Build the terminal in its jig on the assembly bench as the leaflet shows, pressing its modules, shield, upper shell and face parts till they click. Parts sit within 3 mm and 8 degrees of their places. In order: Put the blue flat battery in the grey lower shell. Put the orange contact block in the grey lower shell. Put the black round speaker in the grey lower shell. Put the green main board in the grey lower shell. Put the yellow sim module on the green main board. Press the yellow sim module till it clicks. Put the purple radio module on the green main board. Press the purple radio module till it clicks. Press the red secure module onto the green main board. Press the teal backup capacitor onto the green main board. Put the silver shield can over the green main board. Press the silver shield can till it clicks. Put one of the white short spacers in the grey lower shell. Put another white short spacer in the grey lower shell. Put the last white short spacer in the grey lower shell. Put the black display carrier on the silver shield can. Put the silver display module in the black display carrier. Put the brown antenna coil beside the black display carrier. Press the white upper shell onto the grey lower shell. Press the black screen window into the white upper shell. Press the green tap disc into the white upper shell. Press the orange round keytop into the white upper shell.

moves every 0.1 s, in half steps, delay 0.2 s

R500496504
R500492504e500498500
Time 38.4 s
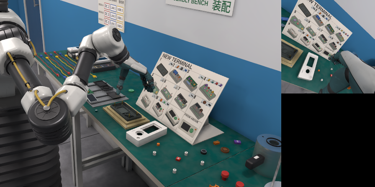C524 R499596476500600500588500547096t515488623i521606624m504606625r487607622l472604602e450586399

R497482505e501506512
R497470505e502514525
R497458505e502512534
R498446504e504504539
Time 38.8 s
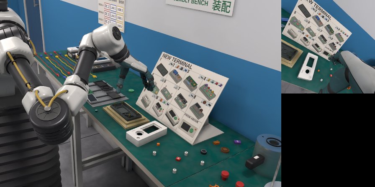C524 R499594477500600500588500547096t515488623i521606624m504606625r487607622l472604602e450586400

R498440504e506492540
R500442504e504486535
R500450504e498480528
R498454504e494476522
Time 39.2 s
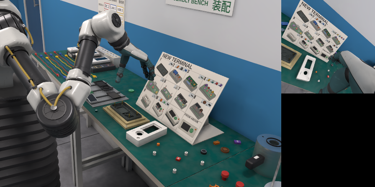C524 R499583476500600500588500547096t515488623i521606624m504606625r487607622l472604602e451588408

R498452504e496470518
R497452505e497468516
R499454506e497466512
R498456504e494464508
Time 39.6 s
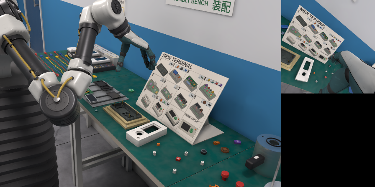C524 R499573476500600500588500547096t515488623i521606624m504606625r487607622l472604602e451583415

R498454504e495460506
R500454504e496458505
R500454504e497458503
R498458504e496460500
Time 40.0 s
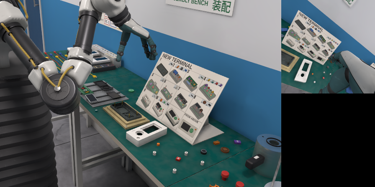C524 R499564477500600500588500547096t515488623i521606624m504606625r487607622l472604602e451577419

R498458504e495460497
R498464504e492460494
R500474504e489468491
hold
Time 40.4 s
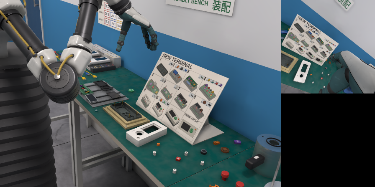C524 R499556476500600500588500547096t515488623i521606624m504606625r487607622l472604602e451569421

hold
hold
hold
hold
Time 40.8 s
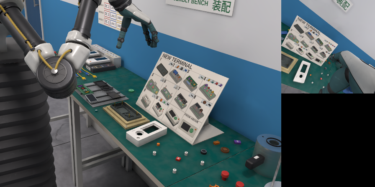C524 R499554477500600500588500547096t515488623i521606624m504606625r487607622l472604602e449566420

R497494505
Rm500499500
Ri498500500m500485500r500492501l500499501
R498496504i496500500m500453485r500462496l502480507
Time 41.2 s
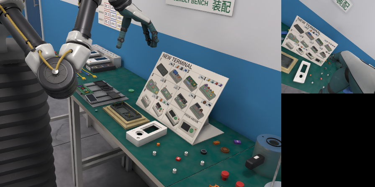C524 R499554477500600500588500547096t515488623i521606624m504606625r487607622l472604602e450566421

Ri495500500m501445465r502437471l505448498
Rm502458453r502447450l507438471
Ri498500500m502483464r502474451l505459452
Rr501495473l502486462
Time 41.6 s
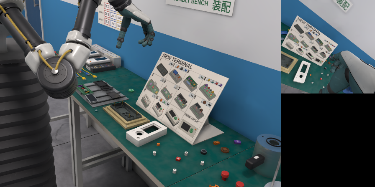C524 R499554477500600500588500547076t515488623i517605624m505553601r488553606l475565607e450566420

Rl500500483
hold
Rr500501499l500501497 B500500502
Rl501500498 B501501509
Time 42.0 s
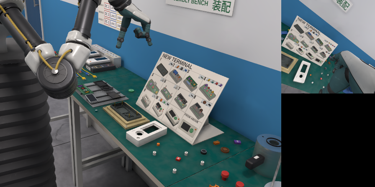C524 R499554477500600500588500547072t515488623i516605624m506544575r490539567l478538562e450566420

Rl501500499 B502502519
B503503529
B503503538
B504504547
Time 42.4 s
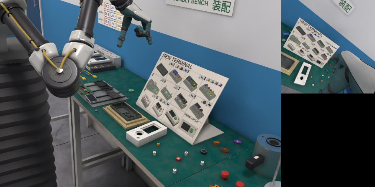C524 R500554482500600500587500550072t515488623i515605624m506544574r490540567l479539560e452566423

B505505555
B506506563
B506507569
B506507574
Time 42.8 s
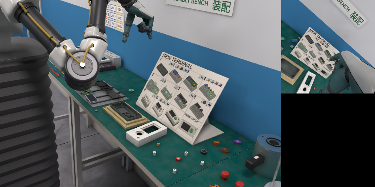C524 R501554503500600500578500562072t515488623i515605624m506544574r490540567l479539560e461566437

B506507577
B507508580
B507508583
B507508582
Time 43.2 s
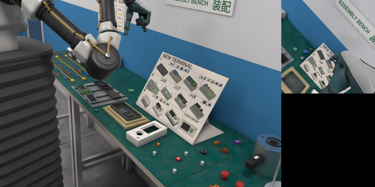C524 R497554535500600500562500578072t515488623i515606624m506544574r490540567l479539560e473566461

B507508582
B507508579
B506507576
B506506570
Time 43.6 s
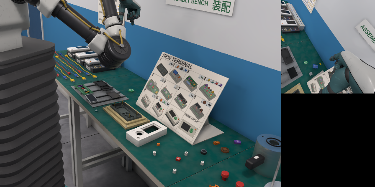C524 R485554569500600500542500591072t515488623i515606624m506544574r490540567l479539560e479566490

B506506565
B505506558
B504505550
B503504541
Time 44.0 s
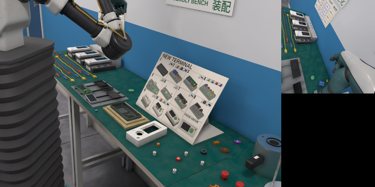C524 R469554594500600500522500597072t515488623i515606624m506544574r490540567l479539560e479566517

B503503532
B502502522
B501501513
hold
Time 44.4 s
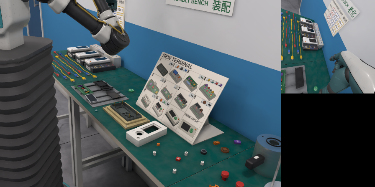C524 R457554606500600500511500599072t515488623i515606624m506544574r490540567l479539560e476566533

hold
hold
hold
hold
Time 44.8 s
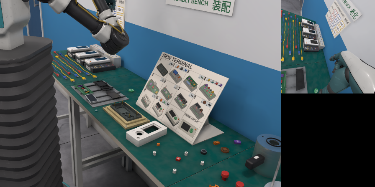C524 R456554608500600500510500600072t515488623i515606624m506544574r490540567l479539560e476566535

hold
R511518501501510498500t500503501i500497501r500500499
R527540499500522496500t500508502i500492502m500500497r500500497l500501498
R547568498500534496500t500504501i500497501m500499500r500500499l500501500
R560586499498544495500t500512503i500489503m500500497r500500498l500501498
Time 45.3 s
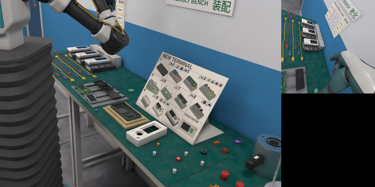C524 R457555607500600500512500599071t515488623i515605624m506544574r490540566l479539560e476566534

R572596498497550492500t500499500i500501500m500500501r500500501l500500501
R572600498497552492500t500499500i500501500m500500501
R573602498497552492500t500502500i500499500m500500501r500500501
R573602498495552491500t500501499i500499499m500500501r500500501
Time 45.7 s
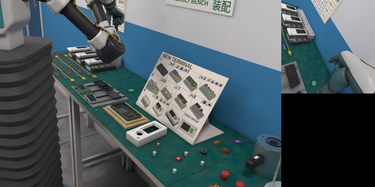C524 R469572607503600498540500592057t515497626i516596627m506544572r490540564l479540558e471574524

R573600498494552493500t500501499i500498499
R574602497494554493500t500501500i500498500
R576602497494554493500t500513501i500486501m500500497r500500497l500500498
R575602499494552493500t500503500i500496500m499500500r500500499l501500500
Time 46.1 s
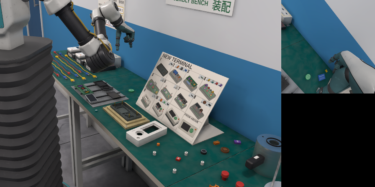C524 R485593606506600493570501571058t515497625i516596626m506544574r490540566l479539559e461582521

R575602499494552495500t500509500i500490500m500500499r500500499l500500499
R573600498494552495500t500498499i500503499m500500502r500500502l500500501
R569592499493548497500t500501500i500497500m500500501r500500501
R562584500495544497500t500497499i500504499m500500501r500500501
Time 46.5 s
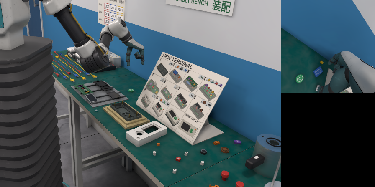C524 R501615605506599486591500541047t515504625i516588626m506544573r490540565l479539559e455585526

R555578501496538498500t499500500i500499500
R541578501496530498500t500505500i500495500m500500498r500500498l501500499
R524570500499520497500t500501500i500501500m500500501r500500501l501500500
R509556500501510498500t500499500m500500501r500500501
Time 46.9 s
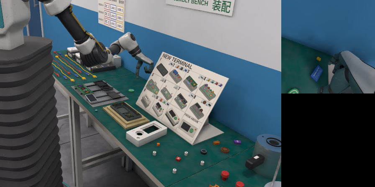C524 R515633605502598480599501511047t515504625i515588625m506544574r490540566l478539559e453582539

R500536500m500500501r500500501
R496514500
hold
R498496499
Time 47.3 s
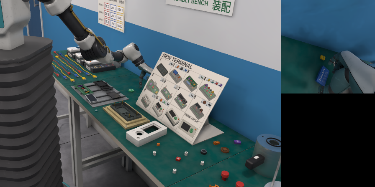C524 R518646605500598479600500501046t515505625i515589625m506544575r490540566l479539559e451579548

hold
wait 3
R496494498
R496492498
hold
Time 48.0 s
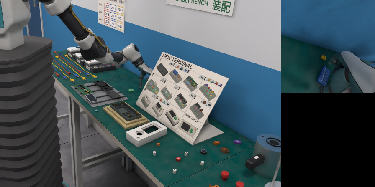C524 R518647605500598479600500502047t515504625i515589625m506544574r490540566l479539559e451579548

hold
hold
R502504486500502500500
R507514475500504500500
